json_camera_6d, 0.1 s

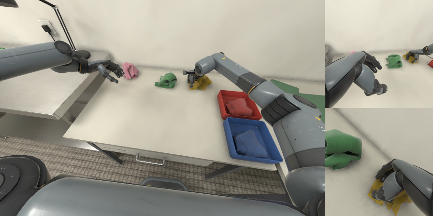R 192 -166 750, 0 62 79, 4 -79 62, 34, tips 17 21 124, 26 72 125, 6 72 125, -13 41 67. L -228 -162 566, 70 54 48, -18 78 -60, 46, tips 17 -15 124, 26 -78 125, 6 -78 125, -15 -78 121. Base. Head 6 52. Camera 1314, 0 -62 -79
{"right": {"position": [0.192, -0.166, 0.750], "rotation": [-0.999, -0.033, 0.030, 0.044, -0.786, 0.616], "gripper": 0.034, "thumb": [0.017, 0.021, 0.124], "index": [0.026, 0.072, 0.125], "middle": [0.006, 0.072, 0.125], "ring": [-0.013, 0.041, 0.067]}, "left": {"position": [-0.228, -0.162, 0.566], "rotation": [0.694, -0.332, -0.638, -0.184, 0.776, -0.604], "gripper": 0.046, "thumb": [0.017, -0.015, 0.124], "index": [0.026, -0.078, 0.125], "middle": [0.006, -0.078, 0.125], "ring": [-0.015, -0.078, 0.121]}, "base": [0.000, 0.000, 0.000], "head": [0.104, 0.908]}

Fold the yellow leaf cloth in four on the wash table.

{"right": {"position": [0.192, -0.162, 0.756], "rotation": [-0.999, -0.033, 0.030, 0.045, -0.786, 0.616], "gripper": 0.034, "thumb": [0.017, 0.022, 0.124], "index": [0.026, 0.072, 0.125], "middle": [0.006, 0.072, 0.125], "ring": [-0.013, 0.041, 0.067]}, "left": {"position": [-0.227, -0.162, 0.566], "rotation": [0.694, -0.332, -0.638, -0.184, 0.776, -0.604], "gripper": 0.046, "thumb": [0.017, -0.016, 0.124], "index": [0.026, -0.078, 0.125], "middle": [0.006, -0.078, 0.125], "ring": [-0.015, -0.078, 0.121]}, "base": [0.000, 0.000, 0.000], "head": [0.102, 0.907]}
